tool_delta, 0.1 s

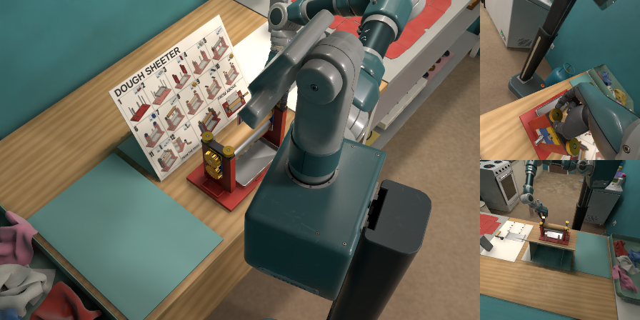R 116 1023 975, 1 100 0, -18 0 -98, 12, tips 9 26 124, 20 63 125, 6 44 69, -10 42 61, -22 41 55. Base. Camera 1220, 0 80 60, 100 0 0

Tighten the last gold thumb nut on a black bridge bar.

R500500500500500500488t509510497i497492497m500500500r500500500l500500500
